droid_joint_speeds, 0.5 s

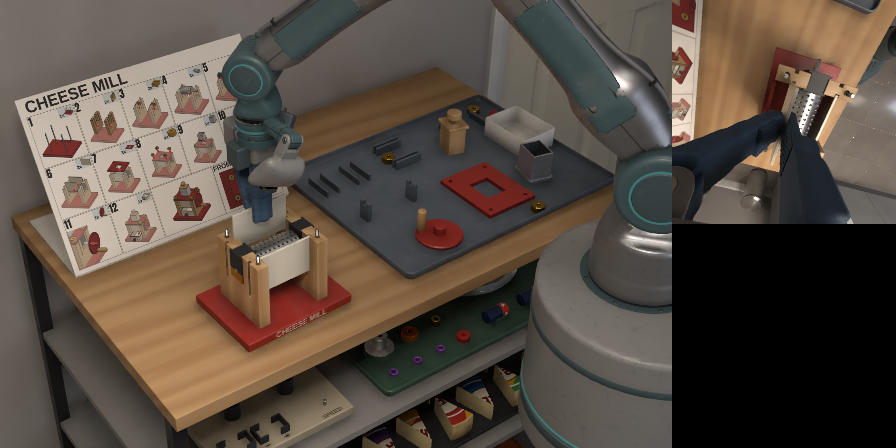R joints -41 36 97 0 47 -52, 463 380 164, 0 0 -100, -100 -6 0, 3. Torso joints 269. Base. Camera -759 1073 1165, 67 -46 -59, -56 -83 1

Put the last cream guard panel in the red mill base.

[0.00, 0.04, 0.01, 0.00, -0.05, 0.00, 1.00, 0.000, 0.000, 0.000, 0.000]
